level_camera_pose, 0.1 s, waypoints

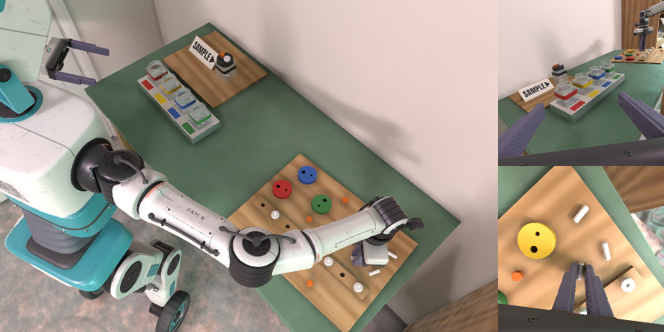R 283 975 337, 0 100 0, -5 0 -100, 14. L -489 878 940, 97 21 -10, -10 0 -100, 128. Base. Camera 996, 0 84 54, 100 0 0
R571744334500600500495500400014 L378719485597521490490500400128 B500500500

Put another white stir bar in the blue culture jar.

R571744334500600500496500400010 B500500501
